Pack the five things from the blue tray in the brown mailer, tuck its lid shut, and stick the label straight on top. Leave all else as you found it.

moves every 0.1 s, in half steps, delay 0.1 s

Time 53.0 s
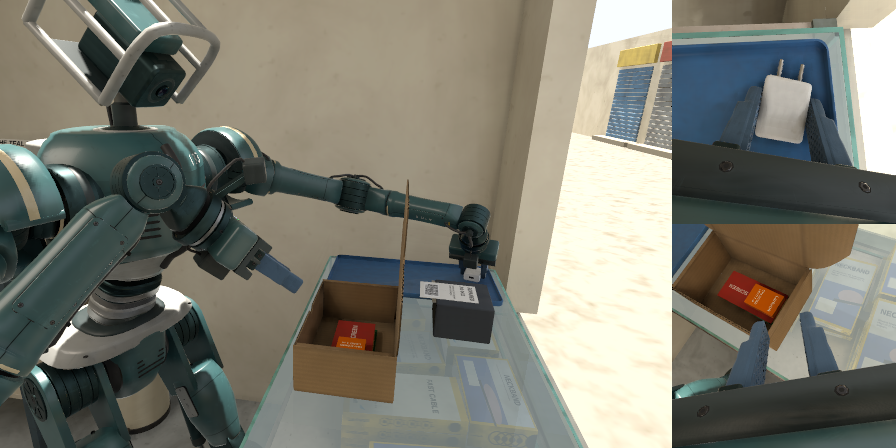C518 R485560381564566538551500414029e412572317 L593612508527582551589499455040e513563512

hold
L500500500
L500494500
L500482500
L498460501
L498444501
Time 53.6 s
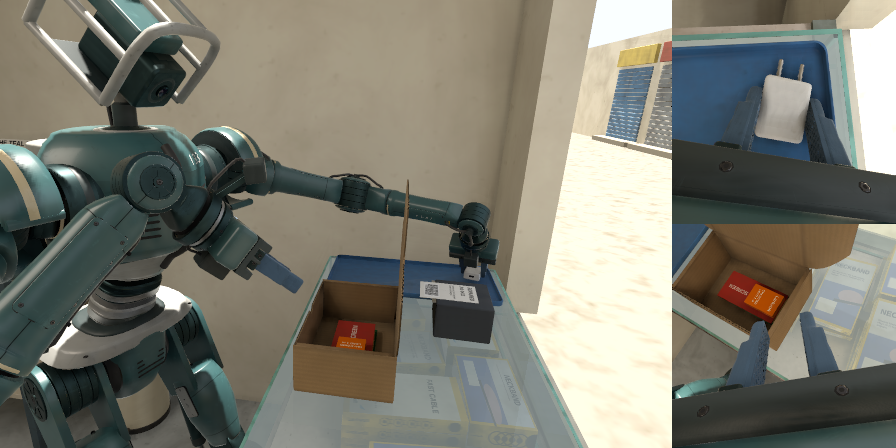C518 R485560381564566538551500414029e412572317 L593611508527582551589499455039e513563512

L499444502
L500456500
L500476500
hold
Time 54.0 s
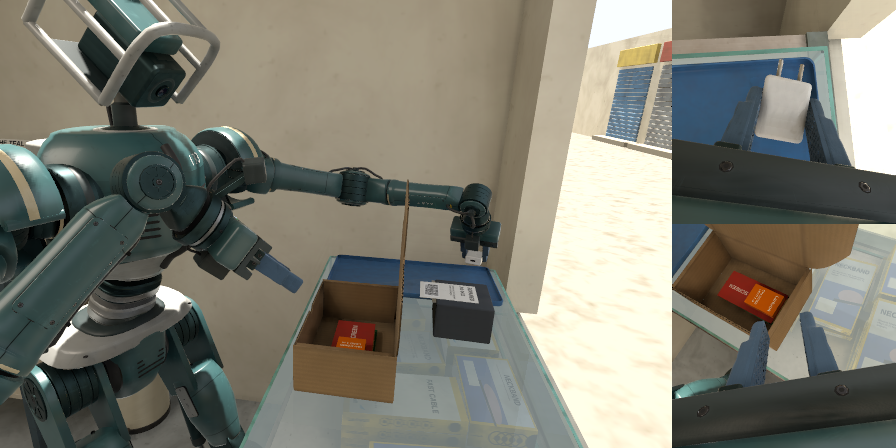C518 R485560381564566538551500414029e412572317 L593600508527582551589499455039e513559514

hold
hold
L486496496500504500500
L469490493500508500500
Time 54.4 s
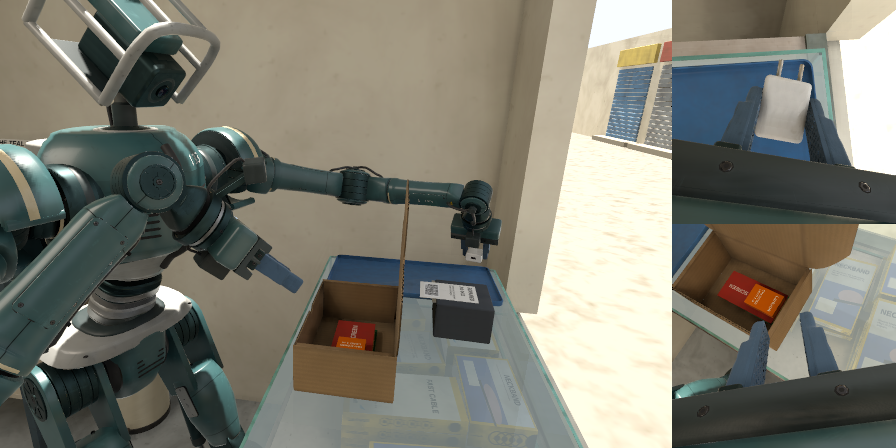C518 R485560381564566538551500414029e412572317 L593599508527582551589499455039e513558514

L445484489500512500500
L422478483500518500500
L407474481500522500500
L401472481501524502500
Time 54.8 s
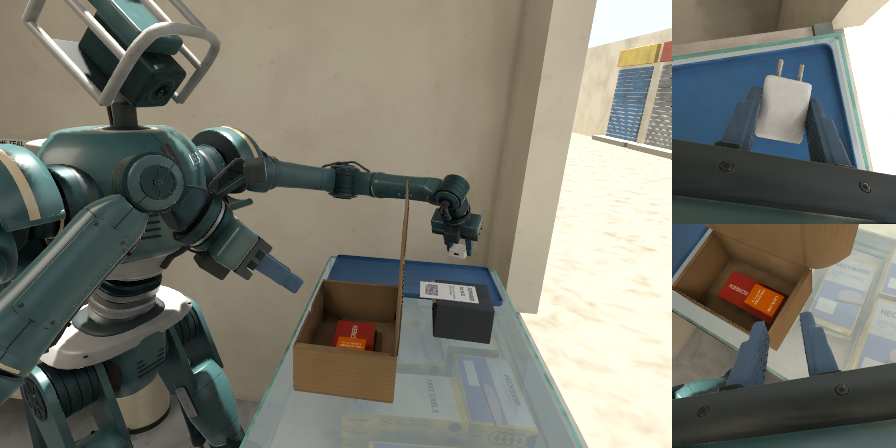C518 R485560381564566539551500414029e412572317 L579595505533581547583498445039e507557526

L400472479499524502500
L402472477499524502500
L400472477501524502500
L401472475501522502500
